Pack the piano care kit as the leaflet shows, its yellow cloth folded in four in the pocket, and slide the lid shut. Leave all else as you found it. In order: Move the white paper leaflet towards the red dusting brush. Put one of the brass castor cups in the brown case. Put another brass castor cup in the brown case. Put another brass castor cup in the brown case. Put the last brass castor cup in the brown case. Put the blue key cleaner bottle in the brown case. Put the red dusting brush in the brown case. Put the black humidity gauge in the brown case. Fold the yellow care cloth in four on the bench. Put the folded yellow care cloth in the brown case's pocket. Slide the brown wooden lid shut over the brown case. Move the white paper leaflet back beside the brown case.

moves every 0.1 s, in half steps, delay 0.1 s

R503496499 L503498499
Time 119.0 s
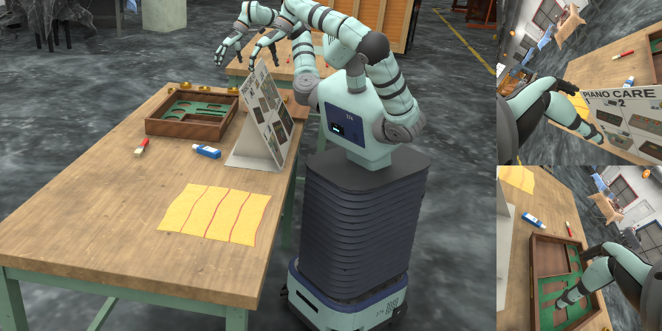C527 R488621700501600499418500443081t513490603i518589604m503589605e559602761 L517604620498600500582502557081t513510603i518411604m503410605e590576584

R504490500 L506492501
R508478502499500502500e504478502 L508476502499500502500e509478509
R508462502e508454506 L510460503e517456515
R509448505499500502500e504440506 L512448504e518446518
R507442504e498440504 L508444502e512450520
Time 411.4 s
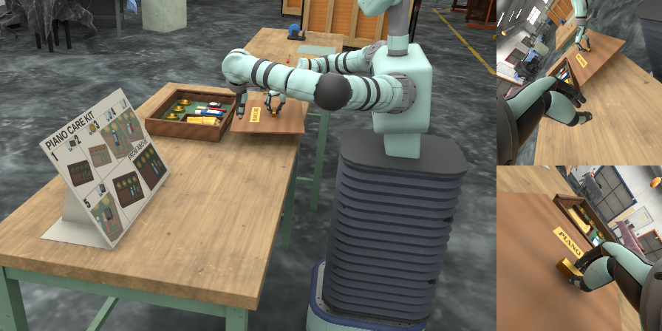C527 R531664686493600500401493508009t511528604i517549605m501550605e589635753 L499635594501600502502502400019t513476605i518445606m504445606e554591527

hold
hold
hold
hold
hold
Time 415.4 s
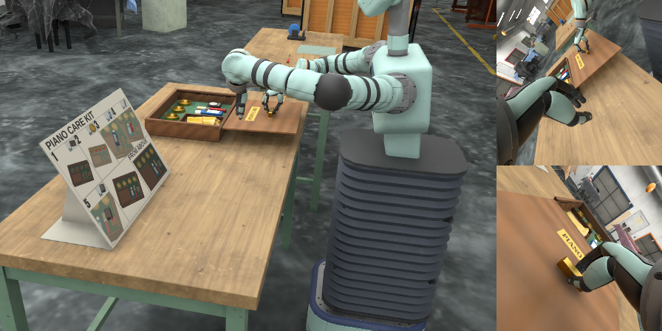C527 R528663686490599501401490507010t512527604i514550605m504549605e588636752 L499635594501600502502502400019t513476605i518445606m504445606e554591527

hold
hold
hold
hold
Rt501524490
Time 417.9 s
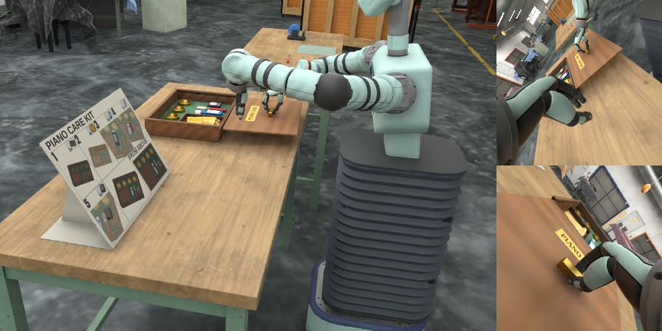C527 R528663686488599504401487509010t511527604i514549605m504550605e587637752 L499635594501600502502502400019t513476605i518445606m504445606e554591527

hold
hold
hold
R500494500
R495494502
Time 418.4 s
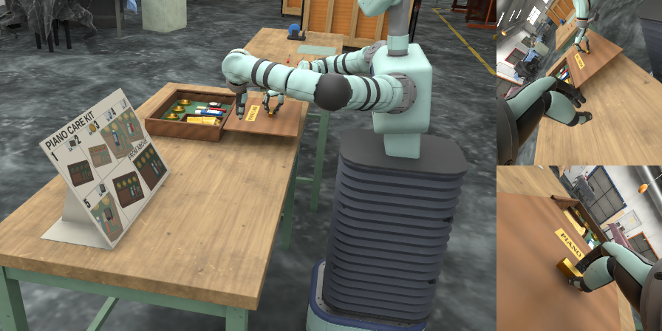C527 R528663686487599505401486510010t511527604i514549605m504550605e587637751 L499635594501600502502502400019t513476605i518445606m504445606e554591527

R492494503
R492496503
R494496504
R494494504
R492494503
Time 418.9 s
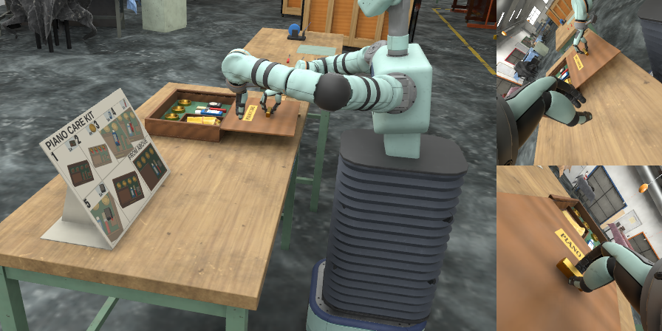C527 R525663687487599505401486510010t511527604i514549605m504550605e586637751 L499635594501600502502502400019t513476605i518445606m504445606e554591527

R493494501
R493494501
R492494503
R492494503
R493494501
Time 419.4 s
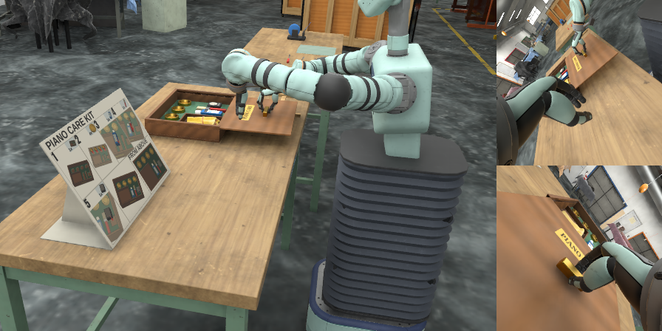C527 R523663687487599505401486510010t511527604i514549605m504550605e585637750 L499635594501600502502502400019t513476605i518445606m504445606e554591527

R493494501
R493494501
R495494502
hold
hold
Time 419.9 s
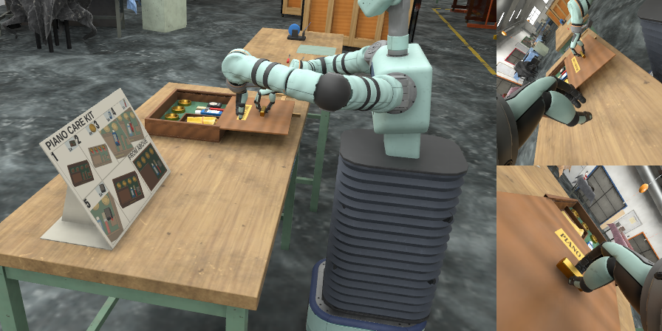C527 R520663687487599505401486510010t511527604i514549605m504550605e585636750 L499635594501600502502502400019t513476605i518445606m504445606e554591527

hold
R502496501
R497496501
R493496501
R490496502
R490496502
R492496503
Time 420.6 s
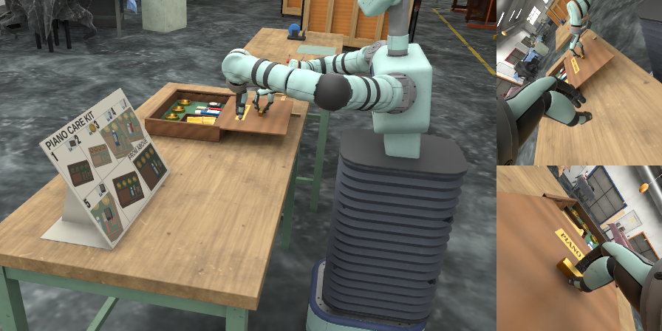C527 R518664688487599505401486510010t511527604i514549605m504550605e584636749 L499635594501600502502502400019t513476605i518445606m504445606e554591527

R492496503
R492496503
R490494502
R490494502
R492496503
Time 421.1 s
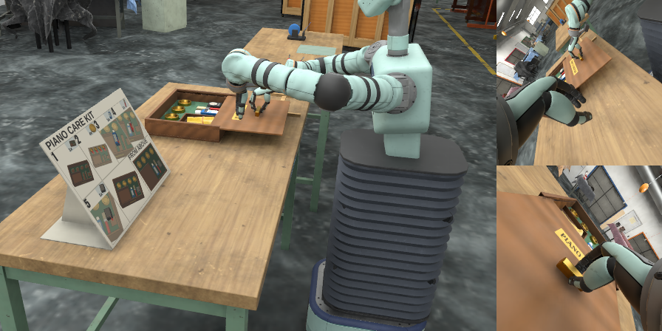C527 R515664688487599505401486510010t511527604i514549605m504550605e583636749 L499635594501600502502502400019t513476605i518445606m504445606e554591527

R493496501
R493494501
R490494502
R490496502
R493496501
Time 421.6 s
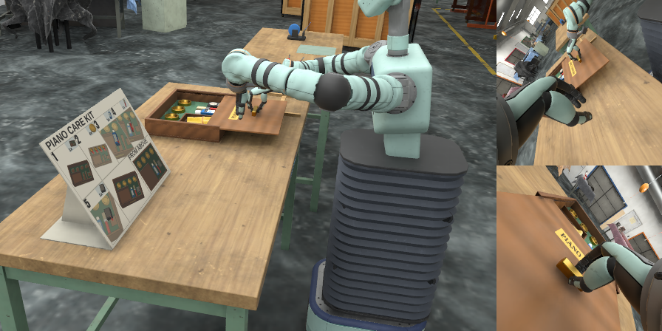C527 R512664689487599505401486510010t511527604i514549605m504550605e582636748 L499635594501600502502502400019t513476605i518445606m504445606e554591527

R494494504
R492494503
R492494503
R492496503
R492496503
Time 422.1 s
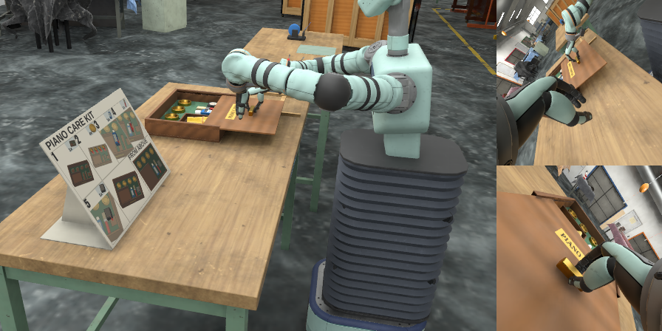C527 R509664689487599505401486510010t511527604i514549605m504550605e581636747 L499635594501600502502502400019t513476605i518445606m504445606e554591527

R493494501
R493494501
R493494501
R492494503
R492496503
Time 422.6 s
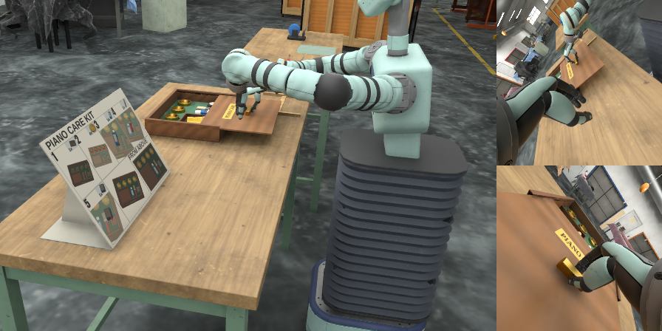C527 R506664690487599505401486510010t511527604i514549605m504550605e580636746 L499635594501600502502502400019t513476605i518445606m504445606e554591527

R492496503
R492496503
R493494501
R493496501
R492496503
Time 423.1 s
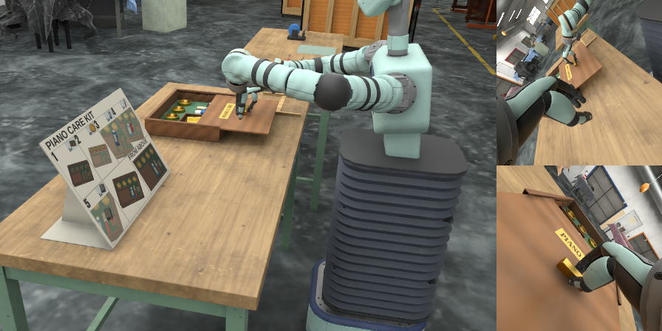C527 R503664690487599505401486510010t511526604i514549605m504549605e579636745 L499635594501600502502502400019t513476605i518445606m504445606e554591527

R492496503
R492496503
R494494504
R492496503
R492496503
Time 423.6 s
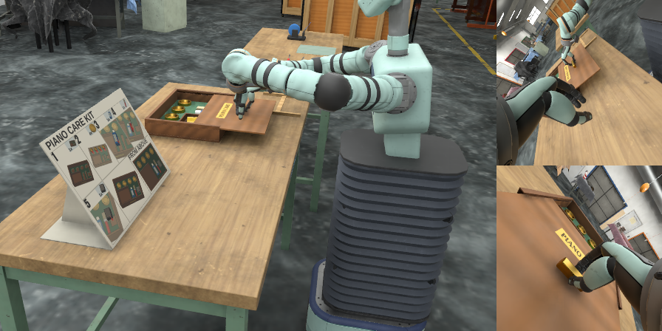C527 R500664691487599505401486510010t511526604i514549605m504549605e578636744 L499635594501600502502502400019t513476605i518445606m504445606e554591527

R492496503
R490496502
R490496502
R492496503
R492496503
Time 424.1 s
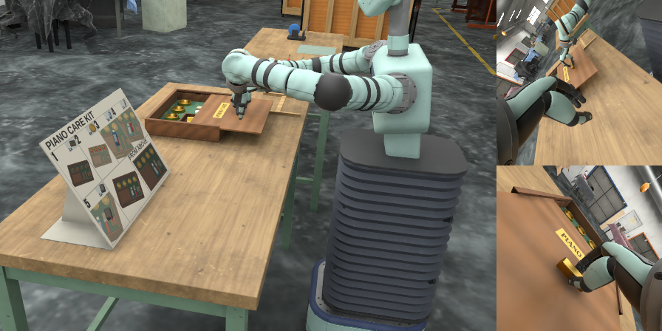C527 R497664691487599505401486510010t511526604i514549605m504549605e577635743 L499635594501600502502502400019t513476605i518445606m504445606e554591527

hold
hold
hold
R500496500
R495496502
R492496503
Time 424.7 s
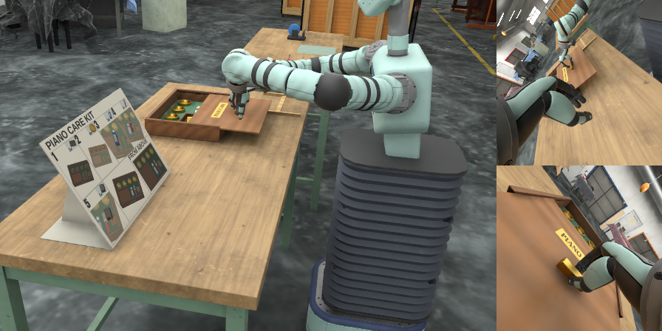C527 R496664692487599505401486510010t511526604i514549605m504549605e576635743 L499635594501600502502502400019t513476605i518445606m504445606e554591527

R490496502
R489496504
R491496504
R491496504
R492498503
